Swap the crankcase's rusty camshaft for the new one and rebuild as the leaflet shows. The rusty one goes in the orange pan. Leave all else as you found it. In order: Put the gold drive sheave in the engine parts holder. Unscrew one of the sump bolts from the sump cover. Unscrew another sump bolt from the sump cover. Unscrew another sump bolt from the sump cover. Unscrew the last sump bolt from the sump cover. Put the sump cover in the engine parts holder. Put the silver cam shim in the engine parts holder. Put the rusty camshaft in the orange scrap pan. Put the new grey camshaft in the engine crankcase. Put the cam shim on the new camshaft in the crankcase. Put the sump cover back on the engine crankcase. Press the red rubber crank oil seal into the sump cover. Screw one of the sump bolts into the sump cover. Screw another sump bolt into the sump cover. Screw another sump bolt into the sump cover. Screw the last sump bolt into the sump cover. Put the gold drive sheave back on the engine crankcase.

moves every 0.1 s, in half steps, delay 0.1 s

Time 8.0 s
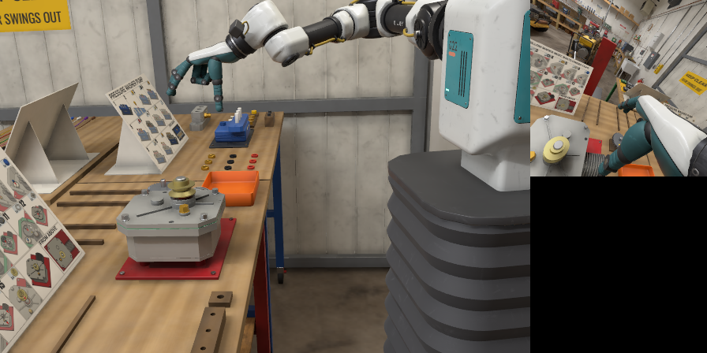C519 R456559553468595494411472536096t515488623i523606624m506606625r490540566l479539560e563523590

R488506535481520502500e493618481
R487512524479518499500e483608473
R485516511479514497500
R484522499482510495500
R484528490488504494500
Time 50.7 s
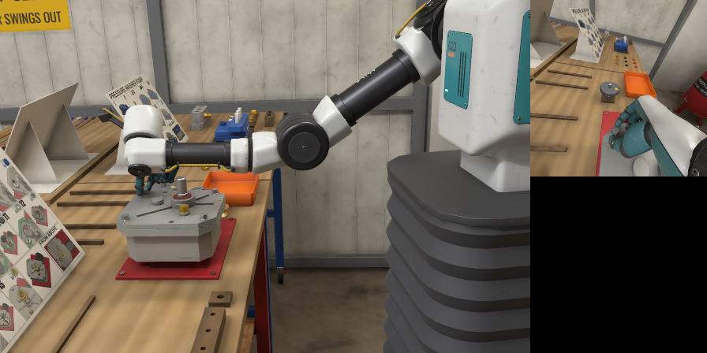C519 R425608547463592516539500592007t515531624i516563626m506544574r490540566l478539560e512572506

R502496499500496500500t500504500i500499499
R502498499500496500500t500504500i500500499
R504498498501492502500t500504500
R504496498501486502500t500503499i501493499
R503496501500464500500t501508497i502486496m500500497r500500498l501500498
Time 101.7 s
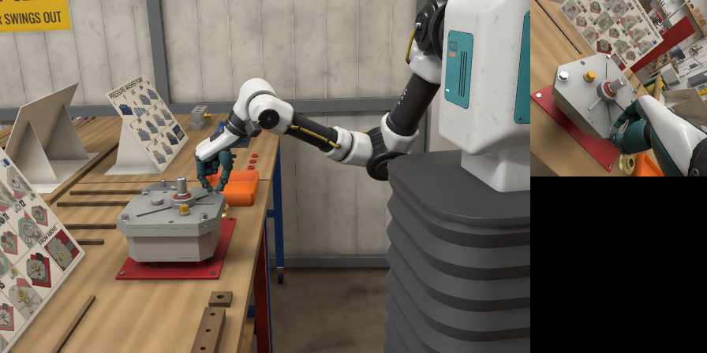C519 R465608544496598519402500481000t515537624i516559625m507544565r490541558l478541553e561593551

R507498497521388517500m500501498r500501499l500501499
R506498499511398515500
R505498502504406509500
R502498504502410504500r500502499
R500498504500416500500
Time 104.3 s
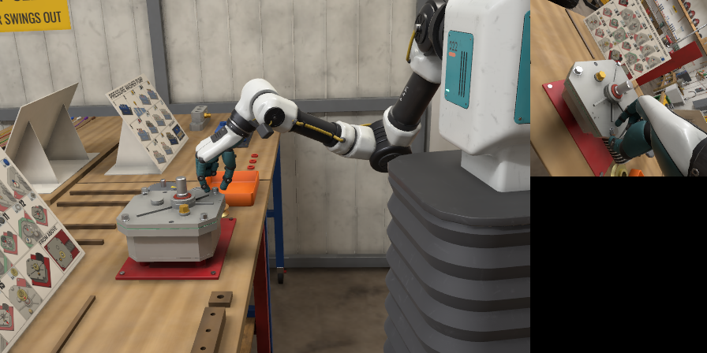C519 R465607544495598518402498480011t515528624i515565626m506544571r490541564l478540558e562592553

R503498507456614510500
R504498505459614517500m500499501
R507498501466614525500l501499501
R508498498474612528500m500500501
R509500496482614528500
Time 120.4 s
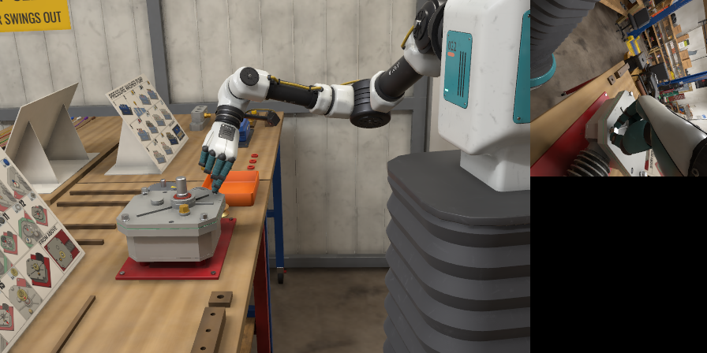C519 R465607545462593496509500400001t515536624i516558625m506546563r490542556l478541551e556571573

Rt501509497i501492497
Rt500501500i500501500
R503498496501508502500t500498500i500502500
R503498496501522502500t500496500i500504500
R503498496502546504500t500494500i499506500m500500502r500499502l500499501
R502498495502570504500t500495500m500498506r501497503l500499504
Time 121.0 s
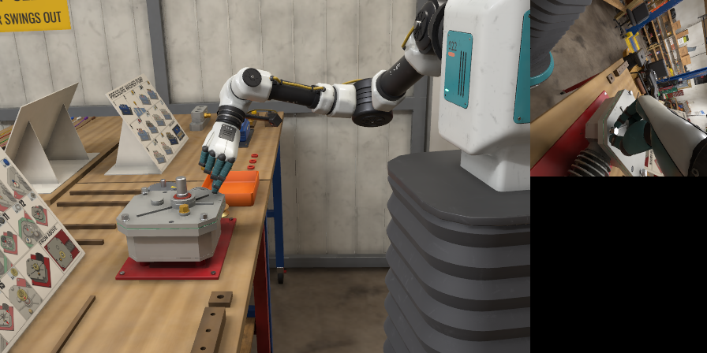C519 R465607544462592499502500400005t515533624i516560625m506546563r490542556l478541551e558570575

R502496490501582502500t500497500m500499504r500499506l500499503
R498496487497586499500m500499506r500500504l501499505
R495496489496590495500m500501504r500499503l501499504
R492496493490600489500m500501504r500500502l501499504
R490496498482610486500m500500502r500500502l500500502
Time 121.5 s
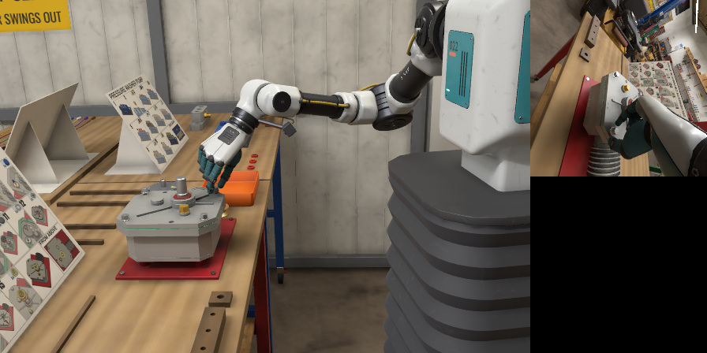C519 R465607544470593522441500419012t515528624i515566625m506544570r490540562l478539557e568575573

R490498502473614484500m500500502r500500502
R493498503465614488500r500500502l500500501
R495496504461614492500m500500502
R500496504458614500500r500501501
R504498505456614510500
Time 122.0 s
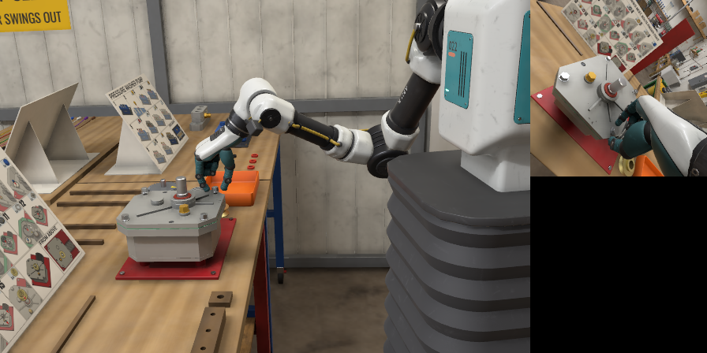C519 R465607544499599511400499499012t515528624i515566625m507544573r490540565l478539560e561594549

R506498504460614519500
R508498503466614525500
R508498498472614529500
R509500496481616529500
R507502492489608523500
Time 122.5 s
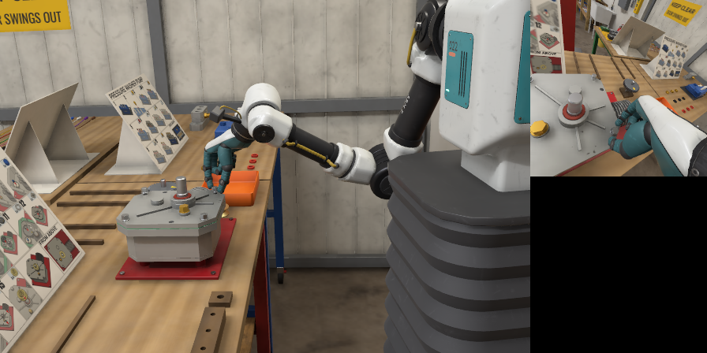C519 R465607545475596486449500586012t515528624i515566625m507544574r490540566l478539560e559602527

R504500489495592518500
R500500491499568512500
R500498496502536504500
hold
R502498499500502500500
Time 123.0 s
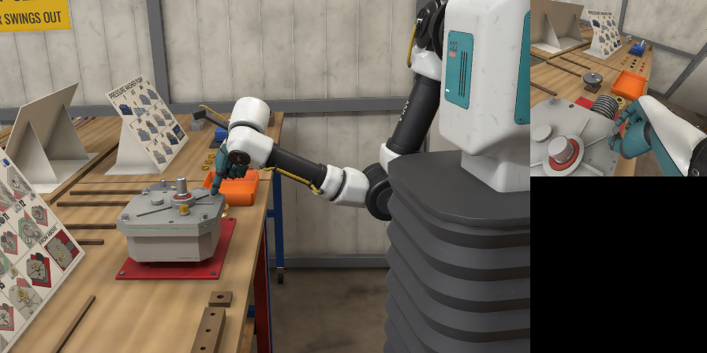C519 R465607544460592502505500600012t515528624i515566625m507544574r490540566l478539560e553603513

hold
R503498496500500500500
hold
hold
Rt500505500i500495500
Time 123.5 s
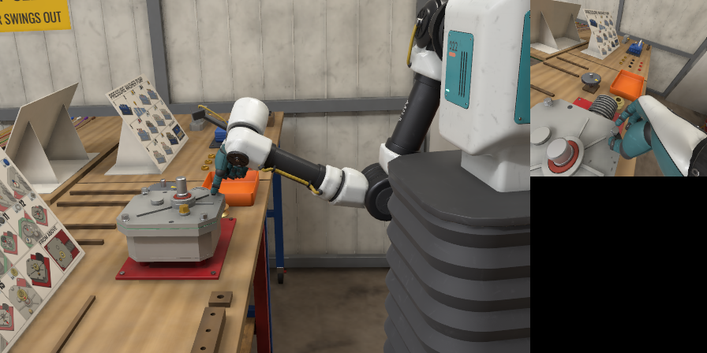C519 R465607544460592502506500600012t515528624i515566625m507544574r490540566l478539560e553603512

R502496499500498500500
R502496499499496498500t500505500i501494500
Rt500505500i501494500
R501496497500496500500t500504500i500499500
R501496497500496500500t500505500
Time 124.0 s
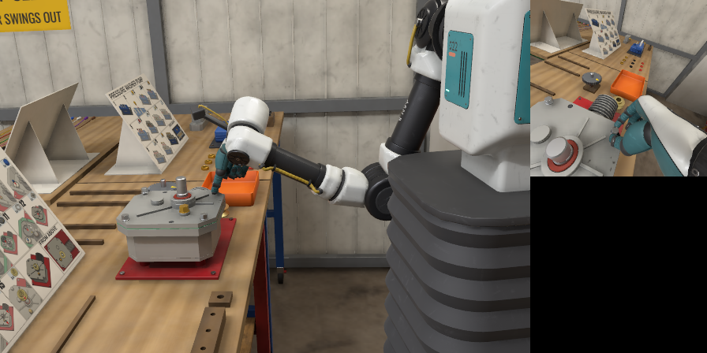C519 R465607544461592501504500600003t515534625i516560626m507544574r490540566l478539560e553603513

R501498497502492499500t500503499i501493498
R500498500501486497500t501509497i502486496m500499498r500500498l501500498
R498496501502462495500t501514494i503480493m500500497r500500497
R498496501501436488500t501516494i503480493m500500497r500500497l501500497
R496496502506408480500m500500497r500500497
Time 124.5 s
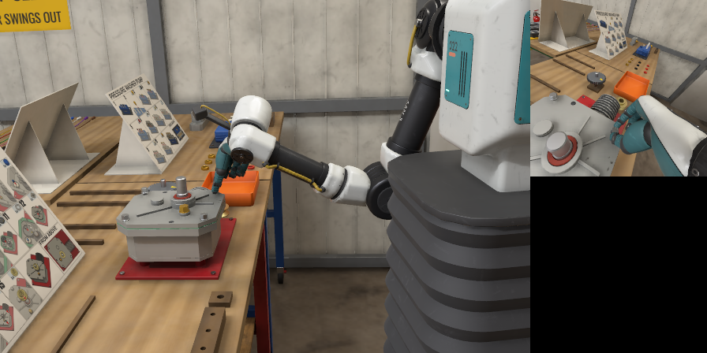C519 R465607544464593495486500599000t515536624i516559626m507544572r490540564l479539558e557603520

R494494501514390473500t502516494m500500497r500500497l501500497
R492494497523382469500m500500497r500500497
R492496493532380469500i503482493m500500497r500500497l500500498
R495496489539380475500m500500497r500501497l500500498
R498496487545378483500
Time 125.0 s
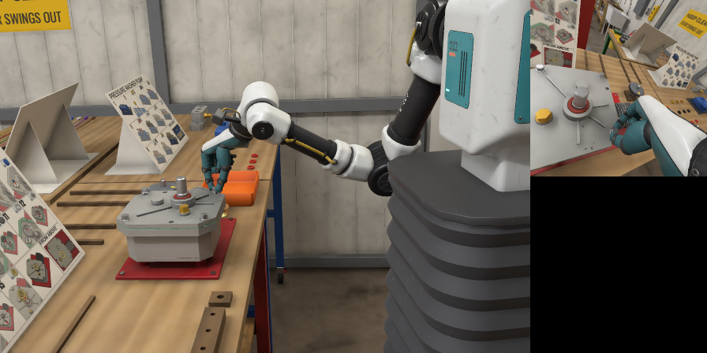C519 R465607545493599491418499557000t515536624i516558626m507544568r490540560l479539554e559598540

R503498488548378495500m500500497r500501498l500501498
R506498488546378503500
R507498492538380511500
R509498496532382516500m500501498r499501499l500501499
R510498498521388517500
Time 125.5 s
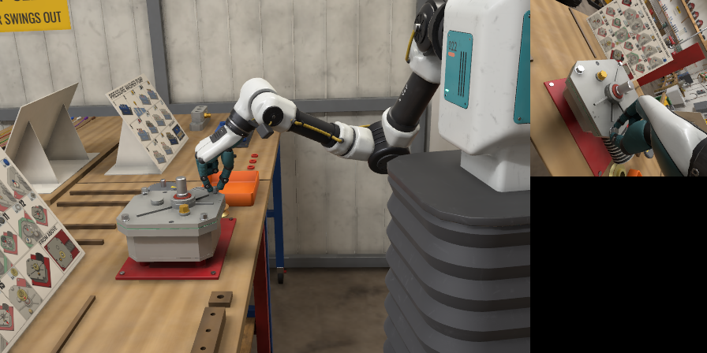C519 R465607544486596525413500450001t515536624i516558626m507544564r490541557l479540552e566586562

R509498500510400513500
R506498504504408509500
R503498505502412504500
R503498505500416500500
R501496502498430496500
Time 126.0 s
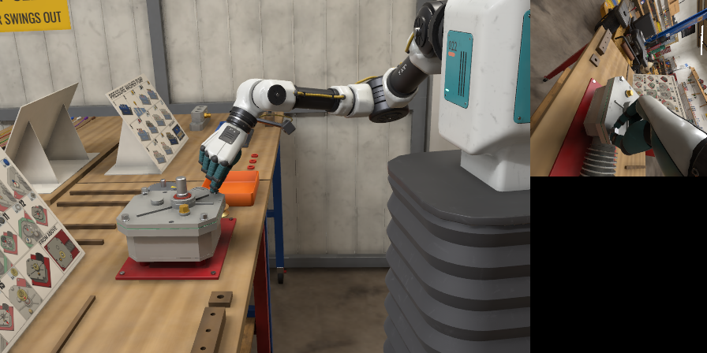C519 R465607544462592513470501405001t515536624i516558626m507545562r490542556l478541551e566568578

R500496500497446495500
R500496500498470496500
R501496497499488498500
hold
hold
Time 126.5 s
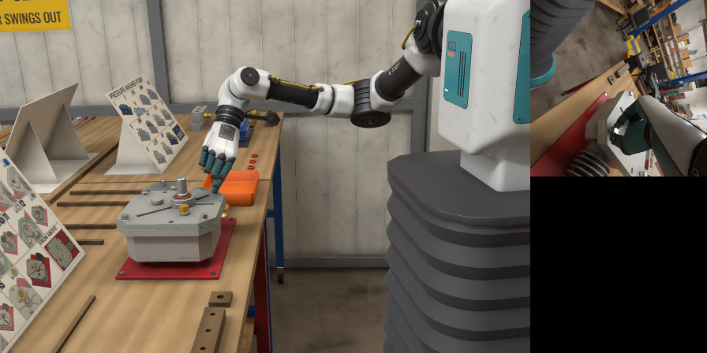C519 R465607544462593497508500400001t515535624i516558626m507545562r490542556l478541551e557570574

R502498499500500500500t501513496i502487495r500501500
Rt501504499i501496499
R501498497501508502500t500499500i500501500r500499500
R503498496501522502500t500497500i500503500r500499500
R503498496502548504500t500495500i499505500
R502498495502570504500t500493500i499507500m500499505r500500503l500500503
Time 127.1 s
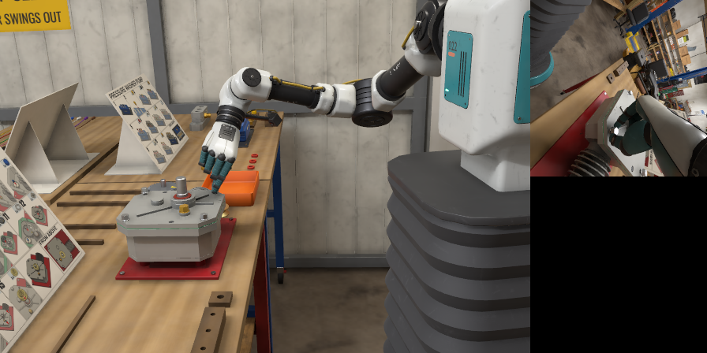C519 R465607544462592499502500400004t515533624i516560626m507545562r490541556l478541551e558570575

R500496491501582502500t500496500m500499504r500499504l500499503
R498494487497586499500t500499500i500502500m499499507r500499507l501498506
R495494489496590495500m499500504
R492496493490600489500m500501504r500500504l501499504
R491496495482612484500m500500502r500500502
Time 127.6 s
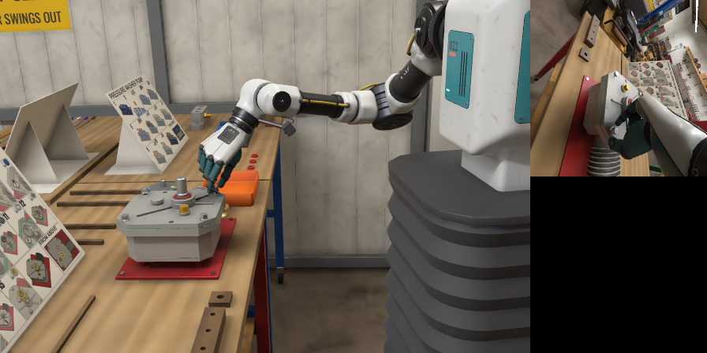C519 R465607544470593522441500419012t515528624i515566626m506544569r490540563l479539557e568575573

R491498500473618484500m500500502r500500502
R493498503464620489500i500500499m500500502l500500501
R495498504458618496500m500500502
R501496506456614501500m500500502
R503496505461602507500
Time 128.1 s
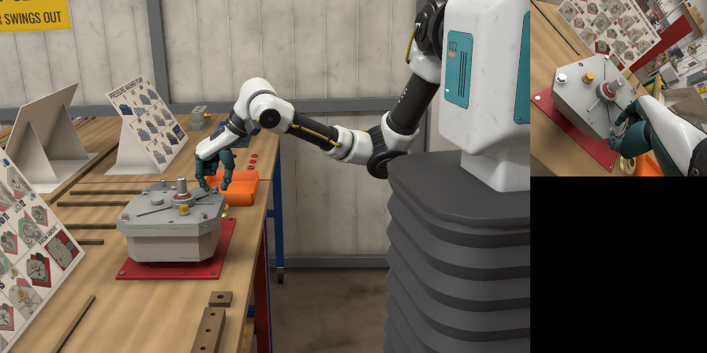C519 R465607544499599510400499502011t515528624i515565625m506544573r490540566l479539559e561594549

R504496503471578509500
R502498499486546507500
hold
hold
hold
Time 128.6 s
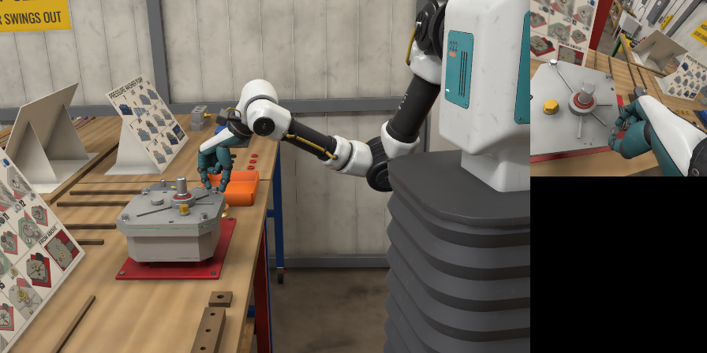C519 R465607544493599490417500555011t515528624i515566625m506544574r490540566l479539560e559598541

R502498499500498500500t500505500i500497501
R502498499500496500500
R501498497502496499500t500505500i500496500
R501498497502496499500t500505500i501493500
R500498496502496499500t500504500
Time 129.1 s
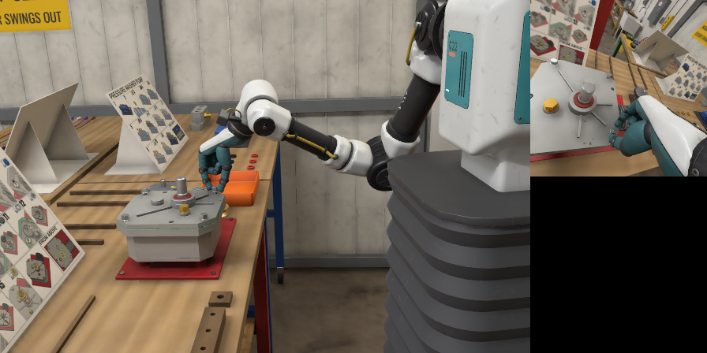C519 R465607545494599490416500554005t515533624i516563626m506544574r490540566l479539560e559597542

R501498497502496499500t499505500i500496500
R501498497502494499500t500506498i500493497
R501498497505488497500t501512496i502487495m500500497r500500497l500500498
R500498496513466494500t502517493i503482492l501500497
R499496494523442491500i503482493m500500497r500500497
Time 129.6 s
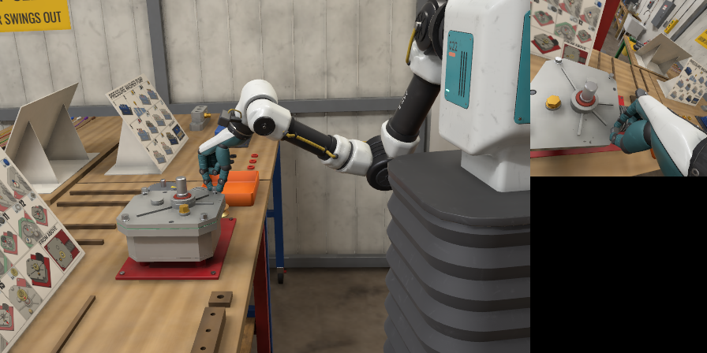C519 R465607545495600492413500549001t515536625i516559626m506544573r490540565l479539559e559597542

R498496492531418492500i503481493m500500497r500500497l501501497
R502496490539402495500m500500497
R504496489541394503500m500500497r500500497l500500498
R507498492537392509500t501517494i503482493m500500497r500500497l500500498
R509498496531390514500
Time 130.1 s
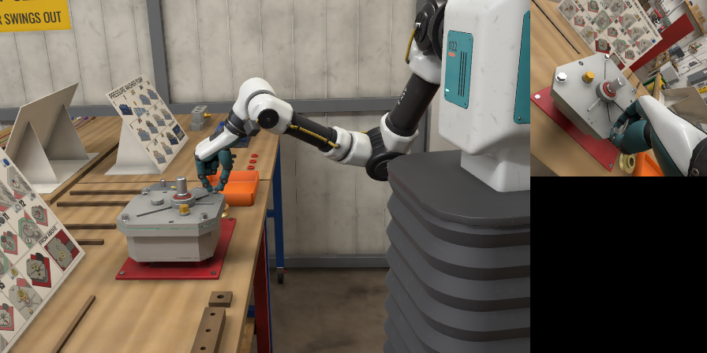C519 R465607544497598518401500484000t516536624i516558626m507544568r490540560l479540555e561593550

R510498498525390515500m500500497r500501497l500501498
R509498500516398515500
R505498502508406512500m500500497l500501498
R504498503503412505500
R503498505498414501500r500501499l500501499
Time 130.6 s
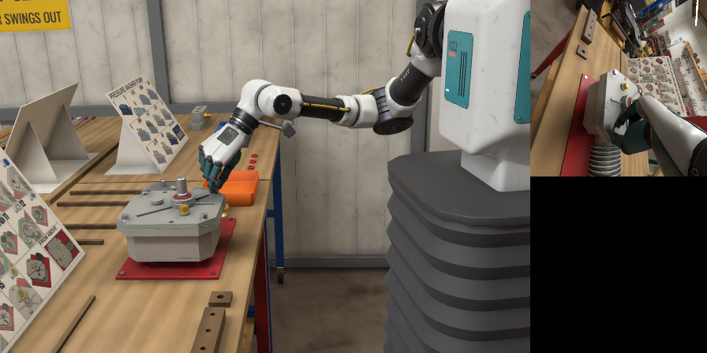C519 R465607544465592518456501410000t515536624i516559626m507545564r490541557l478541551e567569577

R500498504496422497500
R499496503498438496500
R500496500498456496500r499501500
hold
hold
